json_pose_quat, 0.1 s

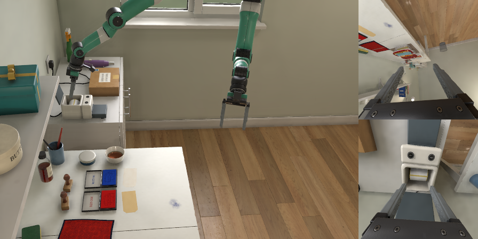R 247 -638 141, 7 -22 -97, 96 29 0, 65. L 534 200 295, 84 0 -54, 0 100 0, 80. Base. Camera 1762 169 1169, -80 -12 -58, -19 98 6
{"right": {"position": [0.247, -0.638, 0.141], "rotation": [0.095, 0.591, 0.798, -0.069], "gripper": 0.065}, "left": {"position": [0.534, 0.200, 0.295], "rotation": [0.479, 0.000, 0.878, 0.000], "gripper": 0.080}, "base": [0.000, 0.000, 0.000]}

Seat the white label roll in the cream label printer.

{"right": {"position": [0.247, -0.638, 0.147]}, "left": {"position": [0.534, 0.200, 0.300]}}
